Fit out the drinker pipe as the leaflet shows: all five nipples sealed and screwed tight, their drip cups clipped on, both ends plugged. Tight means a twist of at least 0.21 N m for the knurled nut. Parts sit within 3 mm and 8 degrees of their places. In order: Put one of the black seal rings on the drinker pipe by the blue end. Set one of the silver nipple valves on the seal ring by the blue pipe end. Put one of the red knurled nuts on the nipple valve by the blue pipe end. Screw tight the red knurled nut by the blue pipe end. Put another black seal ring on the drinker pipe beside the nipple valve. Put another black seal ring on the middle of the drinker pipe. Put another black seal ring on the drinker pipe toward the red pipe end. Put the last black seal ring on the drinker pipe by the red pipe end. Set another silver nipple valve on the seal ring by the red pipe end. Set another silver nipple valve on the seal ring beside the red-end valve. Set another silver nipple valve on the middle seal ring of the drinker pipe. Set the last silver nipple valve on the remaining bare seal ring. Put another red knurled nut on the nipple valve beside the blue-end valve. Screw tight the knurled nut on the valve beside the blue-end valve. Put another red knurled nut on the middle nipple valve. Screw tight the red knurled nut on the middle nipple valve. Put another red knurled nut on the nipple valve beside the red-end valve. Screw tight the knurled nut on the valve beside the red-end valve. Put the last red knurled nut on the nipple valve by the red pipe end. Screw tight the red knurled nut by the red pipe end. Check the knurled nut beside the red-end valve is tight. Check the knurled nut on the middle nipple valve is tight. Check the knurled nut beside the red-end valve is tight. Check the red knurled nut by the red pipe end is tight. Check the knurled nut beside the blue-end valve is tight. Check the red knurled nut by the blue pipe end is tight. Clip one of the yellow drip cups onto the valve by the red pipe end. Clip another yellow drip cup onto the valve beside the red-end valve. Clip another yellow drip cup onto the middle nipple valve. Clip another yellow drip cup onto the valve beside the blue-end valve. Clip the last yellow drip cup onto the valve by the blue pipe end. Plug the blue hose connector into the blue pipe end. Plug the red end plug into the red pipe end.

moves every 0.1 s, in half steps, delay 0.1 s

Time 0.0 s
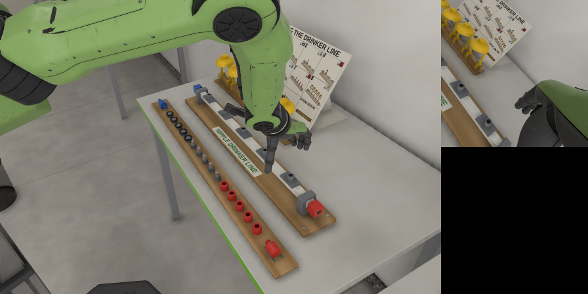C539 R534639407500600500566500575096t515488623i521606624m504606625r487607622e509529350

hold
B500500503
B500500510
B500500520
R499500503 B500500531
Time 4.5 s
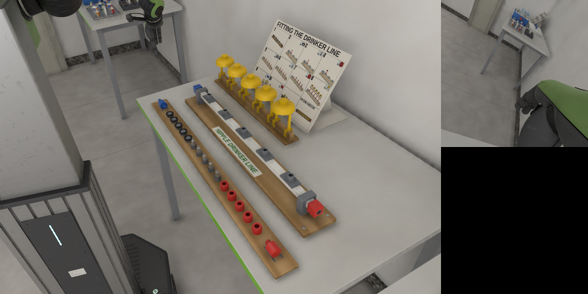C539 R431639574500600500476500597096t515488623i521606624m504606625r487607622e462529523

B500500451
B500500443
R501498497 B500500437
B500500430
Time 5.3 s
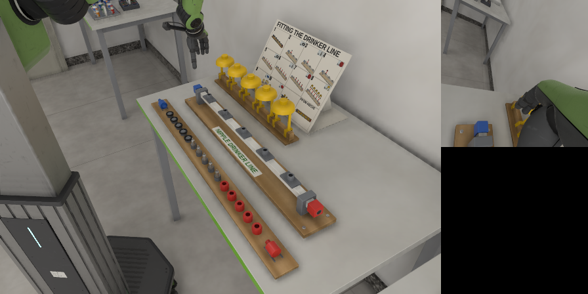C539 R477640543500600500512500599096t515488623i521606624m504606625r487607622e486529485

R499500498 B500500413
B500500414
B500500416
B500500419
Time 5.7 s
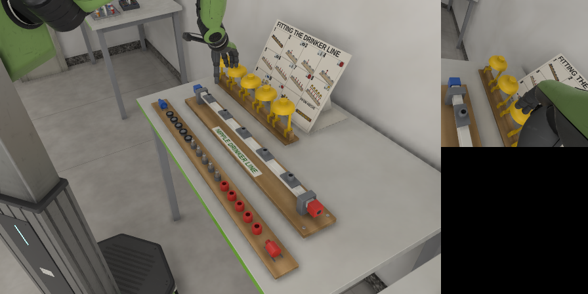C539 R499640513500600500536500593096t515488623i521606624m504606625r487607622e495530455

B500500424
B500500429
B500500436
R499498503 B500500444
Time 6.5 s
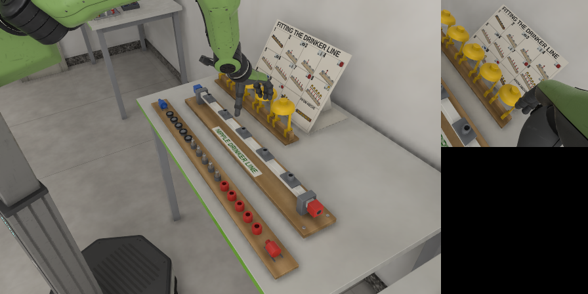C539 R517639464500600500565500576096t515488623i521606624m504606625r487607622e493529408

R499500503 B500500491
R499500504
hold
hold
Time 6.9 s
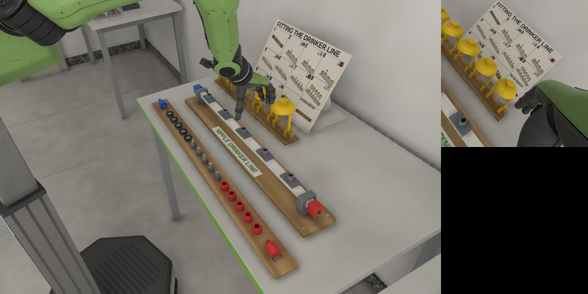C539 R518639461500600500567500574096t515488623i521606624m504606625r487607622e492529405

hold
hold
R500496500
R500486500e500486500
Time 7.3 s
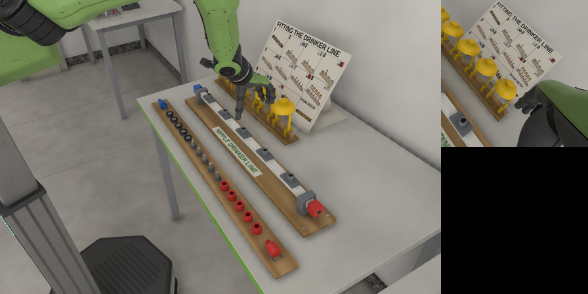C539 R518639461500600500567500574096t515488623i521606624m504606625r487607622e492529405

R498468501e500468500
R498452501e499456496
R498444501e499452490
R499444498e500454492
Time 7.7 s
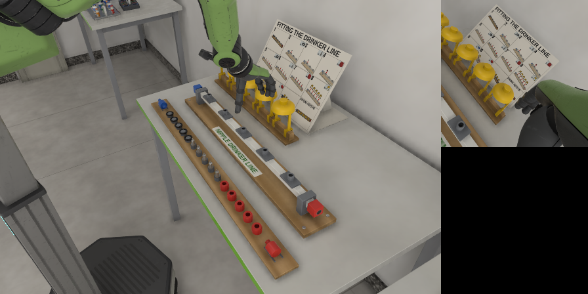C539 R518632461500600500567500574096t515488623i521606624m504606625r487607622e492524405

R499454498e501454502
R499470498e503464510
hold
hold
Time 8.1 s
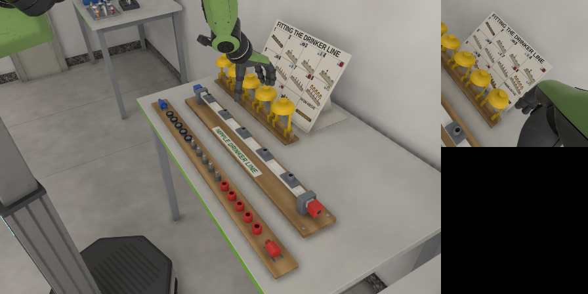C539 R518624461500600500567500574096t515488623i521606624m504606625r487607622e492514405

hold
hold
hold
hold
Ri501500500r500495501
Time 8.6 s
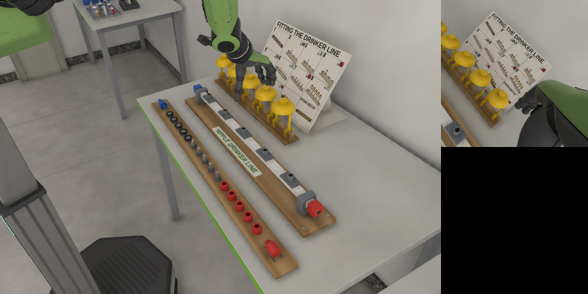C539 R518624461500600500567500574096t515488623i521606624m504606625r487607622e492514405

Rm501500500r500472499
Ri502500500m502500500r501440477
Rr502443452
Rr506470452
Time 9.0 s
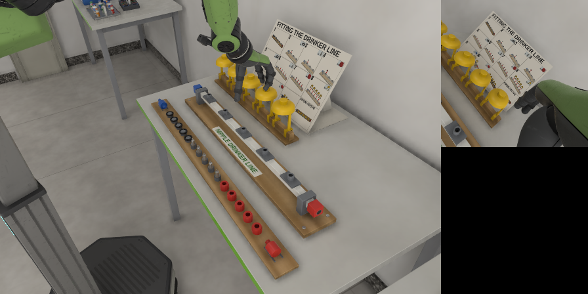C539 R518624461500600500567500574096t515488623i523605624m505606625r485556609e492514405

Rr502494470
Rr500499489
Rr500499495
B500500502
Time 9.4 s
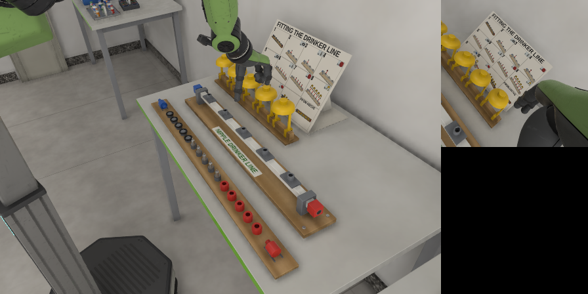C539 R518624461500600500567500574096t515488623i523606624m506606625r490540568e492514405

B500500513
B500500531
R499500504 B500500550
B500500562
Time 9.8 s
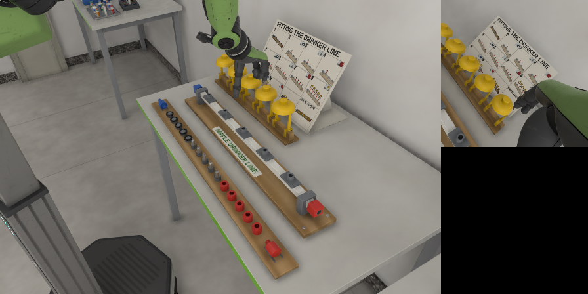C539 R516624469500600500563500577096t515488623i523606624m506606625r490540566e493514409

R498500507 B500500568
B500500567
B500500561
B500500548
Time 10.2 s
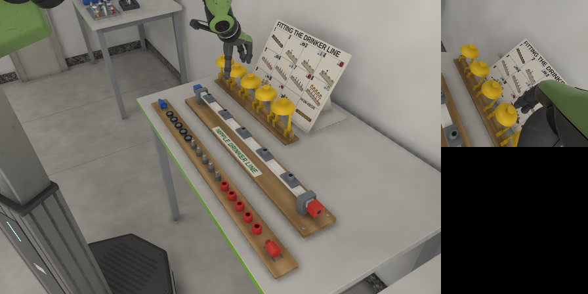C539 R507624497500600500548501588096t515488623i523606624m506606625r490540566e496514434

B500500530
R501500497
R503500495
hold
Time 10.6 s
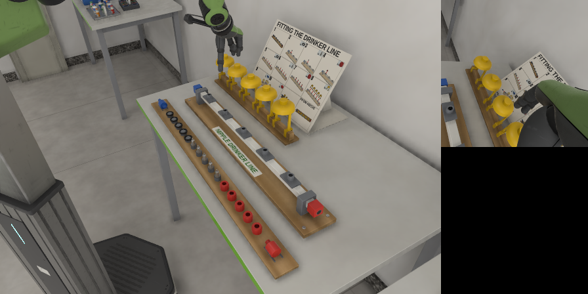C539 R502624507500600499541501591096t515488623i523606624m506606625r490540566e495514446

hold
R499500503
hold
hold
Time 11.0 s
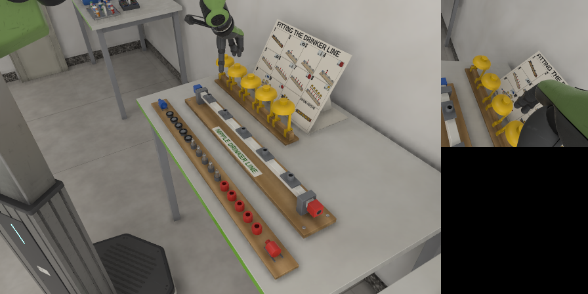C539 R503624506500600500541500591096t515488623i523606624m506606625r490540566e496514445

hold
hold
R500492500e500494500
R498478501e500478500
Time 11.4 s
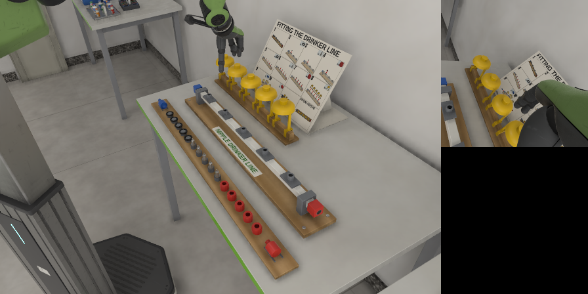C539 R503624506500600500541500591096t515488623i523606624m506606625r490540566e495514445

R498462501e499464498
R500454500e501456497
R499456498e500456500
R499472498e501470502
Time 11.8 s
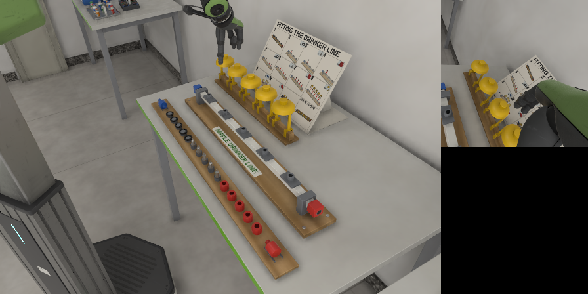C539 R503617506500600500541500591096t515488623i523606624m506606625r490540566e495508445

hold
hold
R501500502
hold
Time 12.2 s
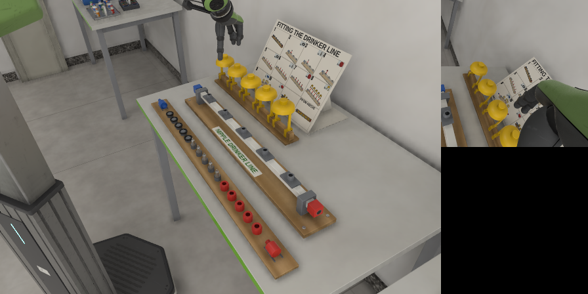C539 R503615506500600500541500591096t515488623i523606624m506606625r490540566e496504445

hold
R514498491503502495500t500507501i500489501m500493500
R531496484506504492500t500512501i500485501m500488500
R546496471511506488500t500512501i500487500m500488500
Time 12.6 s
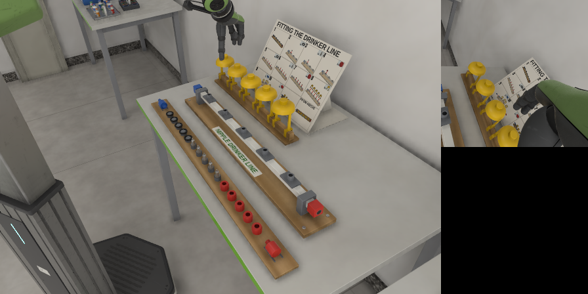C539 R505614505502600501542498591093t515492624i523598626m506602625r490540566e496505444

R555496460512508484500t500512500i501489500m500488500
R559504446512512479500t500513500i501488500m500488500
R558512438512516479500t500512500i500489500m500488500
R549524435511518480500t500510500i500495500m500490500
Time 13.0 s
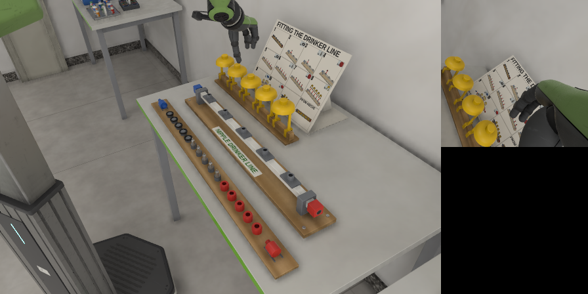C539 R517614497514599509547485587060t515509624i524582625m506586625r490540566e498514425

R537536436507518481500t500504500i500497500m500495500
R518550442503518482500t500503500i500499500m500497500
R500562452500518487500t500502500i500497500m500498500
R480572462498516492500t501511498i499493499m500494498r500501498
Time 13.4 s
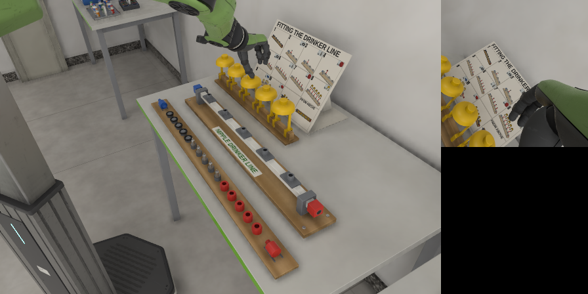C539 R524623484527596511555475580047t515515624i524577625m506578625r490540566e492538401

R467578475492514496500t500501500i500501500m501500500r500501500
R453578489492510500500i500503500
R442576503493508504500r500500501
R436570516494504506500i500501500m500501500
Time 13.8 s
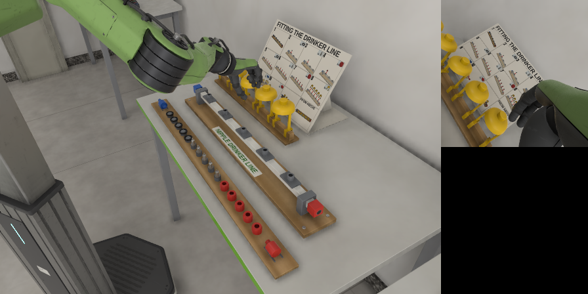C539 R516638480529596504562478575044t515518624i524577625m507577625r490541566e475568391

R432564523492500509500t500499500
R430556530495498510500
R427548535495498510500
R427542541495496510500
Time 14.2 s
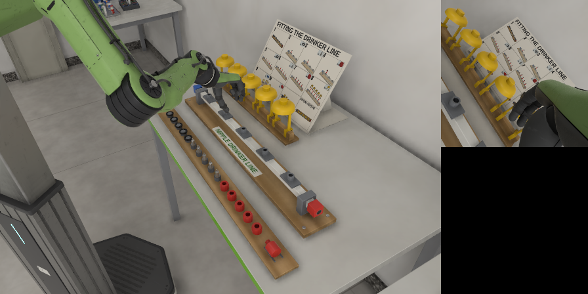C539 R502651485523597500563485576046t515517624i524577625m507578625r490541566e458589396

R426536546495494512500
R425530550497492511500
R424522551499492511500
R422518551499490511500
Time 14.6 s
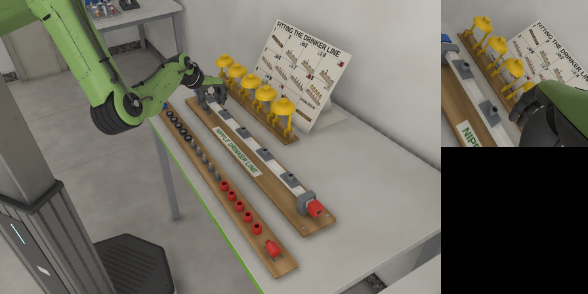C539 R487658494516599497561492579046t515517624i524577625m507578625r490541566e444601405

R420514552499490511500
R420510558499488511500
R420506560499488511500
R423500562501488510500
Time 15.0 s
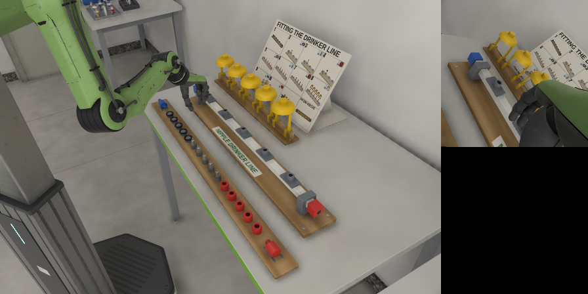C539 R471660505508600498555497584046t515517624i524577625m507578625r490541566e431608415

R427496560501486510500
R426492558503486510500
R428494558502484508500
R435514562502482506500
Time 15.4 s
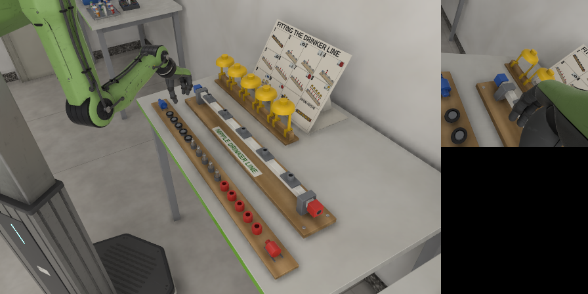C539 R456659517502600499546500589046t515517624i524577625m507578625r490541566e419612427

R443534566501478502500
R450550563501480502500
R458556555500484500500
R470558539500490500500
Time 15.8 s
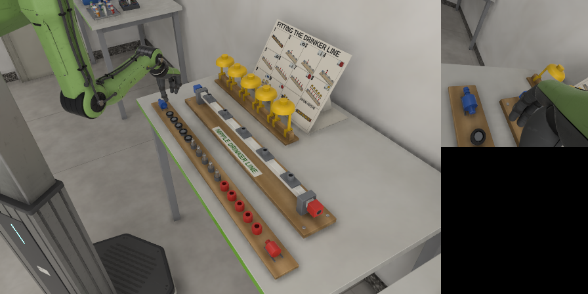C539 R445667530500600499533501594046t515517624i524577625m507578625r490541566e411612439

R482558522500494500500
R491550511
R494536508
R497520503
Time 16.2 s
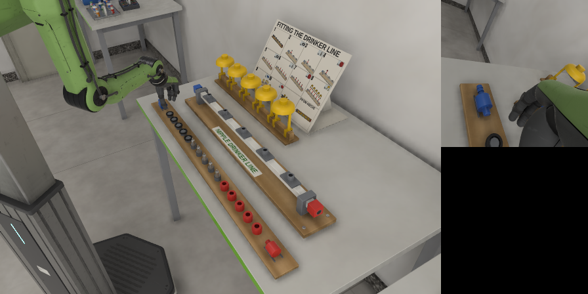C539 R442678534500600499529501596046t515517624i524577625m507578625r490541566e411611445

hold
R500500500
hold
R500502500
R499514503
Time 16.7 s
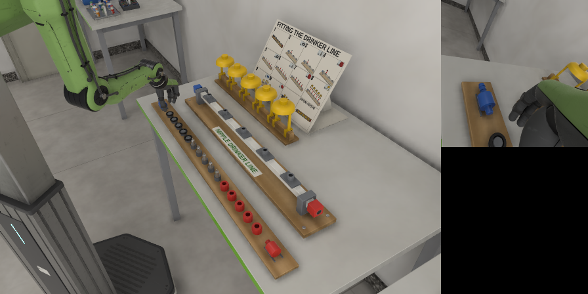C539 R442680535500600499529501596046t515517624i524577625m507578625r490541566e411611446

R495528506
R495538506500500500500
R497540503
R498534501
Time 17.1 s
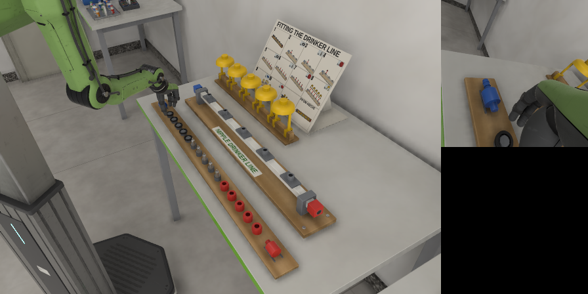C539 R441686536499600499529501596046t515517624i524577625m507578625r490541566e412611448

R498524501
R497512499
hold
R500500500
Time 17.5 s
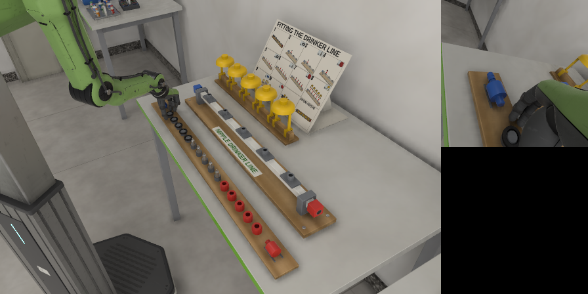C539 R441690536499600499529501596046t515517624i524577625m507578625r490541566e413611450

hold
Rt500504500i500496500m500496500
R500500500t500505500i500495500m500495500
Rt500505500i500495500m500495500
Rt500504500i500495500m500495500
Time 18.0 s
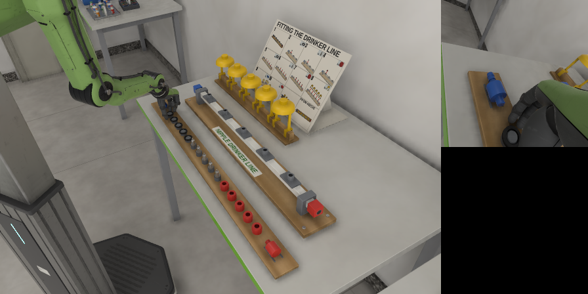C539 R441690536500600499529501596038t515520624i524573625m507574625r490541566e413611450

Rt500504500i500496500m500495500
Rt500504500i500496500m500495500
Rt500504500i500496500m500495500
Rt500504500i500496500m500495500
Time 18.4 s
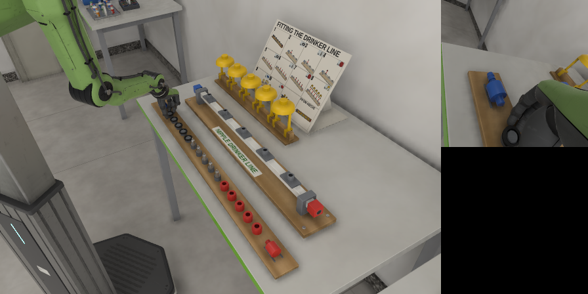C539 R441690536500600499529501596028t515525624i524568625m506568625r490541566e413611450

Rt499500500i500495500m499500500
Ri500495500m500501500
Rt500505499i500499500m500497499
Rt501510498i499498499m500494499r500500498
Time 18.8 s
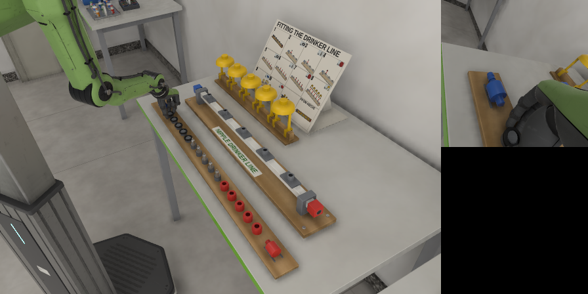C539 R441690536500600499529501596025t514525625i524564626m506567626r490541566e413611450

Rt501508499m500495499r500500497
R500498500t501508498i499497498m500495498
R500492500i500497499r500500497
R498482501t500508498r500500497
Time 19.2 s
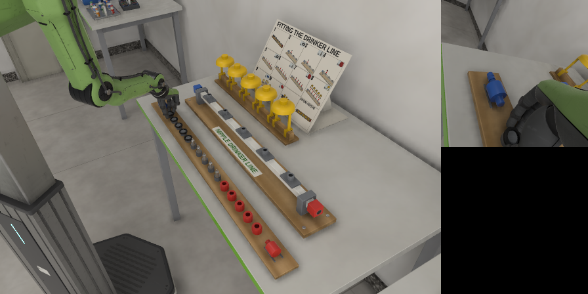C539 R441690536500600499529501596023t515527624i523564625m506565625r490541563e413611450

R500470500r500500497
R504458499
R513446502500502500500r500501497
R524440503500504500500
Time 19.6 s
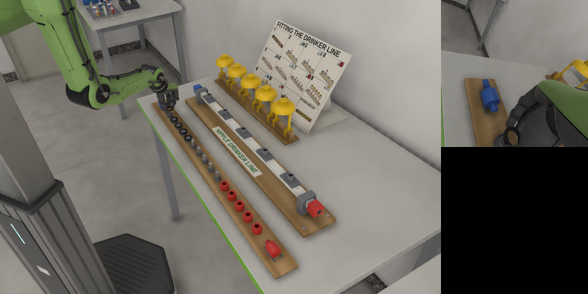C539 R441683536500600500529501596023t515527624i524564625m506566625r490541560e412611448

R539436505500508500500
R552438505500512500500r499501498
R565446507500516500500
R573462507500520500500
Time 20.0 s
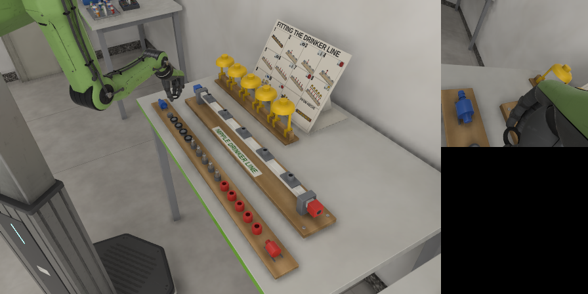C539 R450670536500600500536500593023t515527624i524564625m506566625r490542557e414611447

R584478508500522500500
R586490509500522500500
R586492509500520500500
R582494508499520498500
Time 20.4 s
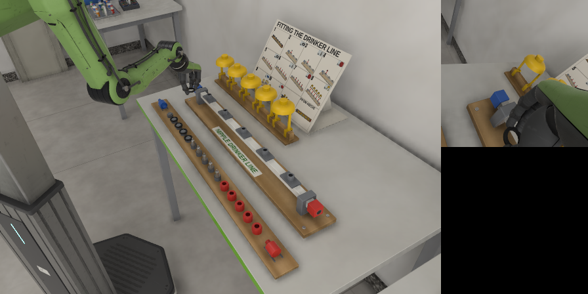C539 R466666538499600500550500587023t515527624i524564625m506566625r489542556e425610449

R571502505500516500500
R556512504500514500500
R534520502
R517524501
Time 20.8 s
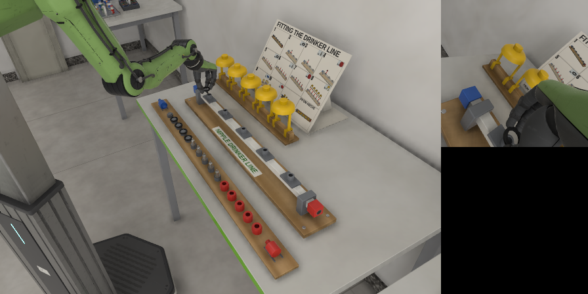C539 R480667540499600500559501581023t515527624i524564625m506566625r489542556e434608454

R506518498
hold
hold
hold
R501502502t499508498i500498499
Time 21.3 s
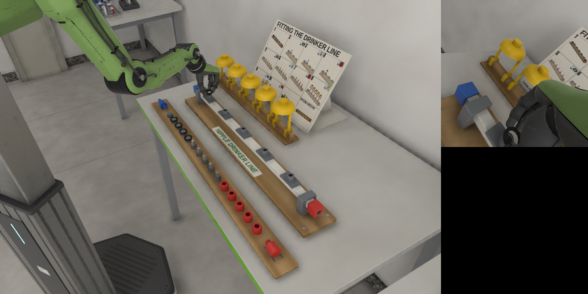C539 R481670539500600500559500581023t515527624i524564625m506566625r489542556e436607455

R501506504
R501508504
R499508503
hold
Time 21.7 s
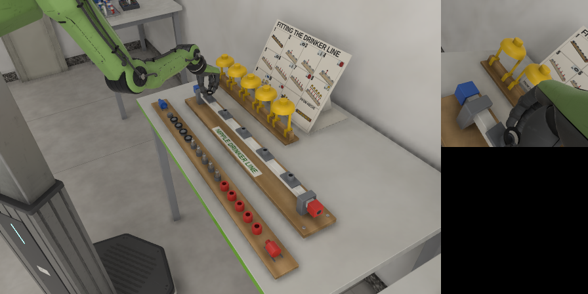C539 R481671540500600500559500581023t514527624i524564624m506566625r489542556e436607456

hold
hold
R500504500
R500508500
R500512500
